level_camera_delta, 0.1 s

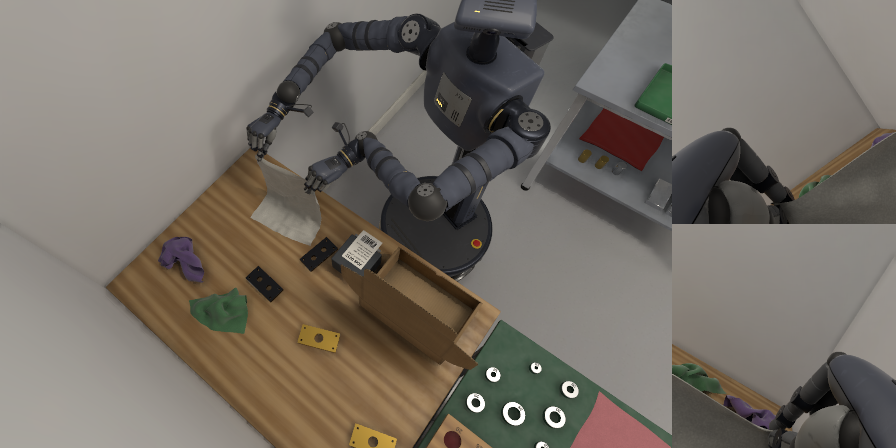R -296 1168 823, -28 78 -57, -49 -62 -61, 0, tips 13 42 124, 17 51 126, 6 45 63, -10 43 56, -22 41 51. L -145 1168 703, -56 76 -32, 59 64 48, 0, tips 5 -46 123, 18 -44 123, 6 -45 62, -10 -43 56, -22 -42 51. Base. Camera 1386, -4 89 44, 100 5 0

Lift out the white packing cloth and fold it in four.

R510512513500499499501t503515494i502484493m500500500r500500500l500500500 L510514513501500499501t511485496i502510495m500500500r500500500l501501500 B500500500
